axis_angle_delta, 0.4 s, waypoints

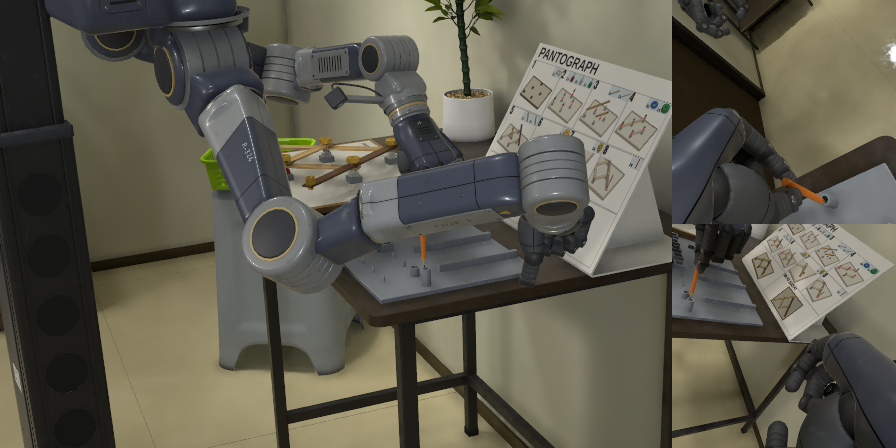R 360 -523 133, 6 30 -95, 70 67 26, 16, tips 18 25 107, 17 69 107, 6 43 74, -10 40 66, -22 39 60. L 379 -233 114, 1 0 -100, 2 100 0, 0, tips 15 -38 124, 16 -55 126, 6 -44 68, -10 -40 61, -21 -39 55. Base. Camera -366 -1539 629, 40 86 -33, 90 -44 -6

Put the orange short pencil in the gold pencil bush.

right position: 0.0 0.0 0.0; gripper: 1.6; thumb: 0.0 0.0 0.0; index: 0.0 0.0 0.1; middle: 0.0 0.0 0.0; ring: 0.0 0.0 -0.2; little: 0.0 0.1 -0.1
left position: 0.3 5.7 5.3; rotation: 0.69 0.40 0.60 0.3; thumb: 0.1 -1.1 -0.4; index: 0.2 1.1 -0.4; middle: 0.0 0.0 -0.4; ring: 0.0 -0.1 -0.3; little: 0.0 0.0 -0.3
base: 0.0 0.0 0.0
